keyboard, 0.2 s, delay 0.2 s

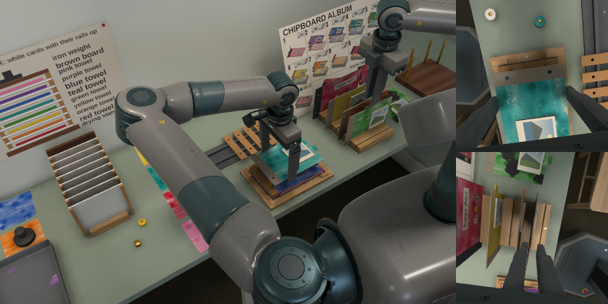R 359 794 928, -1 100 0, 51 0 -86, 16. L 80 887 778, 0 100 0, -51 0 86, 119. Camera 966, -5 73 68, 100 7 0

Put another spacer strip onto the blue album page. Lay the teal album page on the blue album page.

R> d1 L> f8 w1 x6
